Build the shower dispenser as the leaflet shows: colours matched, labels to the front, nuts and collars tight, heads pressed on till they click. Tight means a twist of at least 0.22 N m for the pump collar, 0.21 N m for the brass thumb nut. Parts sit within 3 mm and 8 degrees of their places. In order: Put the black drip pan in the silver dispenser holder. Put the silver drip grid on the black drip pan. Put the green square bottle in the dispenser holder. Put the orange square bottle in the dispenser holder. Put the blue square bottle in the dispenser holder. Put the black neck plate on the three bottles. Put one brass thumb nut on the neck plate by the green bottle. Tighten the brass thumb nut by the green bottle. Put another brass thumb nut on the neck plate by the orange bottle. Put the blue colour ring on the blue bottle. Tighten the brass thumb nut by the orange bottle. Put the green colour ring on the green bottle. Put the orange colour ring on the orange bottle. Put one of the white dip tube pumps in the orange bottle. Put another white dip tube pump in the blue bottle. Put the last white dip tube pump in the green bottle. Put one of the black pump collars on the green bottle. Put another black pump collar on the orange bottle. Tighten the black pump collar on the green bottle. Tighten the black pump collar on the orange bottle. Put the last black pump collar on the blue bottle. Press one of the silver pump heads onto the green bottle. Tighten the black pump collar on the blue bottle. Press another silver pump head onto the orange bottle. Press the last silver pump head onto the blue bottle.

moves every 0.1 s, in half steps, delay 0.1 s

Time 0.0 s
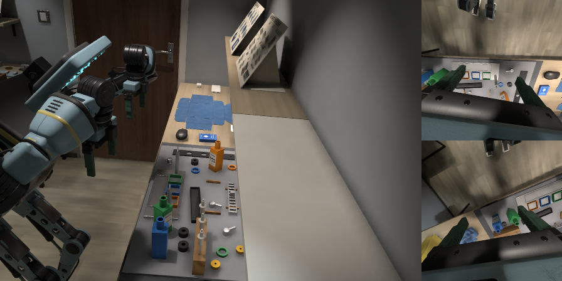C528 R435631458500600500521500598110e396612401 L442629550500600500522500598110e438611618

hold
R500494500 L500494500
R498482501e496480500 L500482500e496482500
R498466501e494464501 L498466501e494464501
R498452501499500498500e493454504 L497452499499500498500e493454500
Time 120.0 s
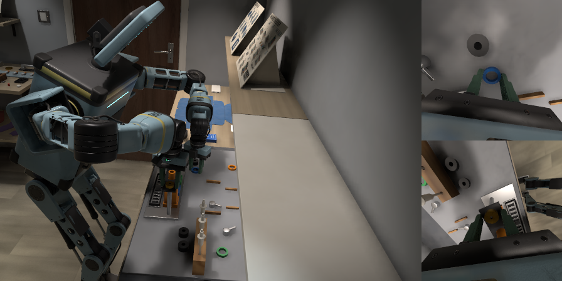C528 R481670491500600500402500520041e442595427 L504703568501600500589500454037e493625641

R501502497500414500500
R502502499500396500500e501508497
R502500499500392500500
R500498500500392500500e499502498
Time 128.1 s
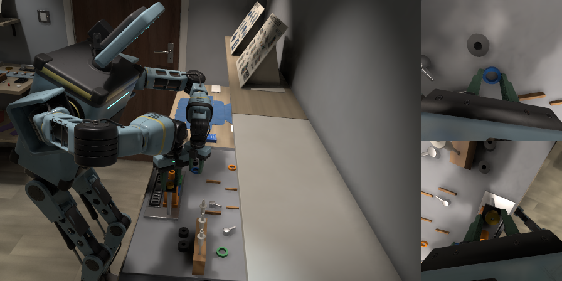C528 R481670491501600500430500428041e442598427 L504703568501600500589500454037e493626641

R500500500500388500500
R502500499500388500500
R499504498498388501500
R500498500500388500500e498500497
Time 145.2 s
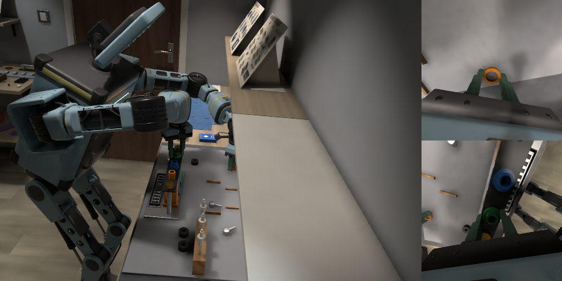C528 R482670542501600499412500452036e467594469 L545702579500600500546500589036e496626634

R500510500 L500500500500500500490
R500506500
hold
R500504500
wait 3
R500500500
hold
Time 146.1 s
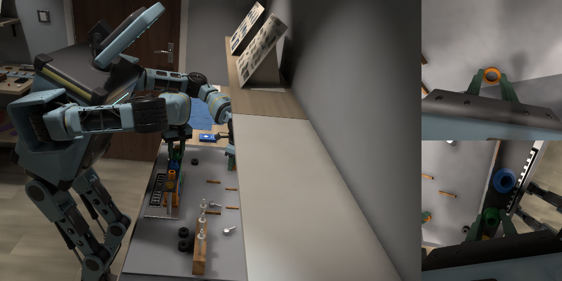C528 R482671542501600499412500452036e467595469 L545702579500600500546500589036e496626634

hold
hold
R500500500500500500514
R500500500500500500513
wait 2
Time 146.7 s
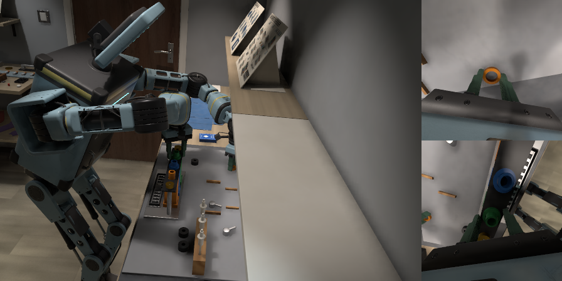C528 R482671542501600499412500452049e467595469 L545702579500600500546500589036e496626634

R500496500 L500498500
R498480501 L496484498
R498462501500498500500 L489470493
R501450494 L471472480502498499500
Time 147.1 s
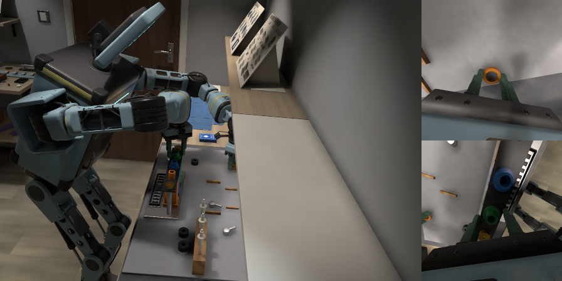C528 R481667542501600499413500451049e466593469 L544699578500600500546500589036e496625635

R503448486 L453482466502496499500
R508458467 L439482448500496500500
R513468449500500500496 L433478433498496501500e507486481
R519480429 L430472426501494502500e510482470
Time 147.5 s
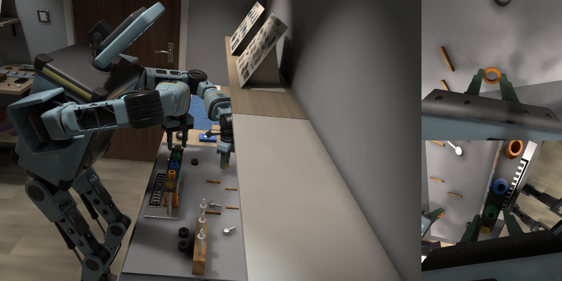C528 R483657535501600499413500451045e463588462 L532694568501600501543499590036e496622634

R523488412500500500497 L429466424501494502500e512484462
R525494404 L433460422500496500500e511482458
R528498400500500500497 L435458422500494500500e510480451
R527500399 L439452425498494501500e509476447
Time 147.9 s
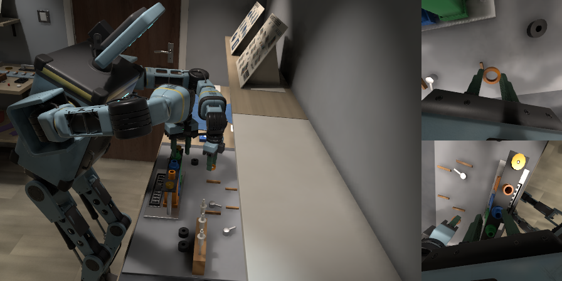C528 R489655515501600500413501451039e455590445 L516686551501600501539498592036e498618624

R527504399501500502496 L442446425499496503500
R527506399 L443444427501496502500
R528504400 L446440425500494500500
R528506400e460510454 L446442425500494500500
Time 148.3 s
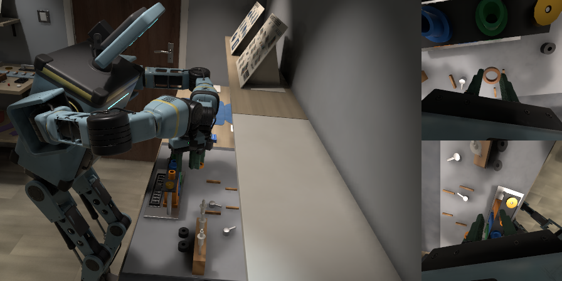C528 R494656492500600501413500451035e446594432 L503674534501600501535499594036e499612611

R528506400 L446444425500494500500
R528506400 L444450422500494500500
R527508399498502501503 L443456420500496500500e484470418
R527508399 L447472427500496500500
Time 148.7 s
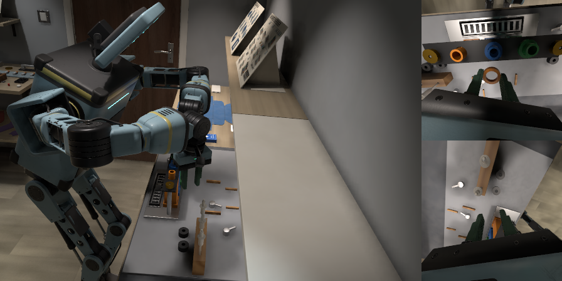C528 R500657470500600500413500451036e438597424 L491662517501600502531498595036e497606593

R528508400 L453490435498496501500
R528510400499500498496 L463504452498496501500
R527508403 L475508468
R523508412 L488506484
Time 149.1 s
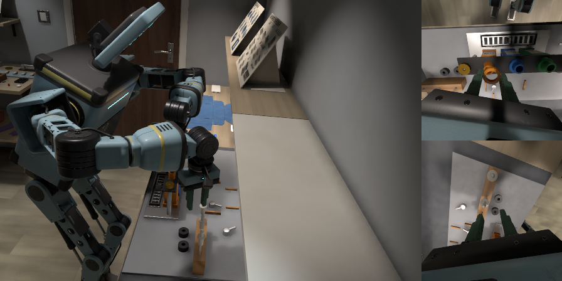C528 R506659448500600500413500452034e433601419 L482662506501600501529499596036e494606582

R520506426 L497502495
R516506446
R512504462e501496502
R506502480e501494502
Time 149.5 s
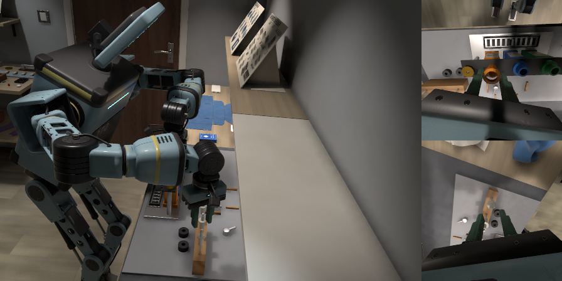C528 R509661435500600500413500451034e433602419 L482662506501600501529499596036e493606581

hold
hold
L500500500
hold
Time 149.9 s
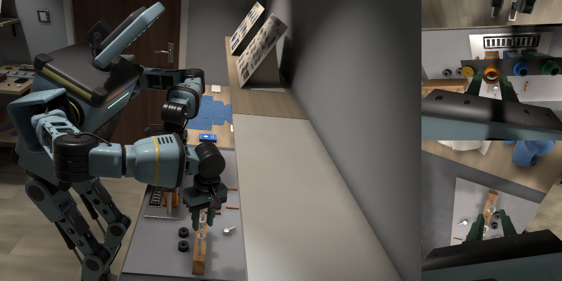C528 R509660434500600500413500452034e433602419 L482662506501600501529499596036e493606581

R500504500500502500500
R501510502
R499512503 L501504502
R499512503 L502508503
R500510500 L501510502
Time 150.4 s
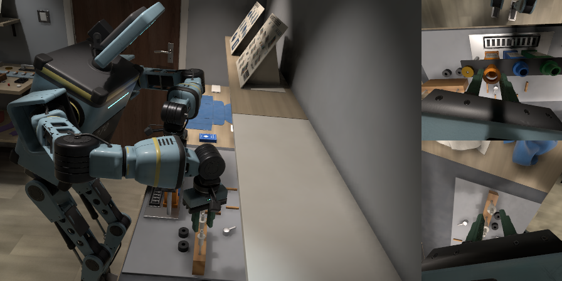C528 R509662434500600500412500452034e433603419 L482663506501600501529499596036e493606582

R500510500500502500500 L500510500
R500512500 L500510500
R500512500 L500510500
R500510500 L500510500
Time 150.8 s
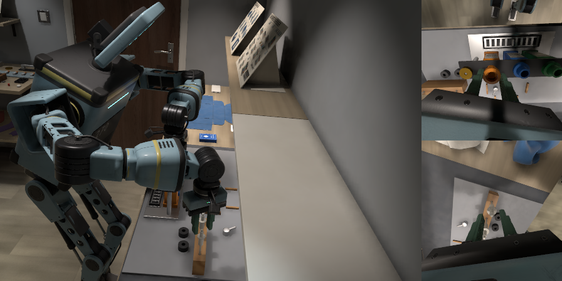C528 R509665434500600500412500453034e433604419 L482665506501600501529499596036e494608582

R500510500 L500510500
R500512500 L500510500
R500512500 L500510500
R500510500 L500510500
